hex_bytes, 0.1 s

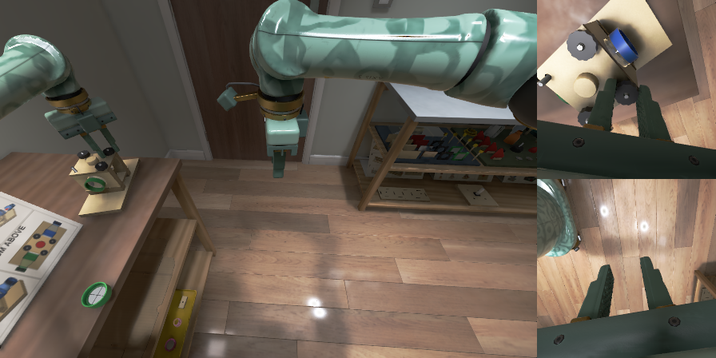R 18 286 298, 0 100 1, -6 -1 100, 31. L -426 347 419, 1 100 -2, 66 1 75, 24. Base. Head 3 48. Camera 1220, 0 74 67, 100 0 0

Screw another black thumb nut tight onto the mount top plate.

800800800800800800B6E7FB7FF80181880BAC0FEC800800800800800
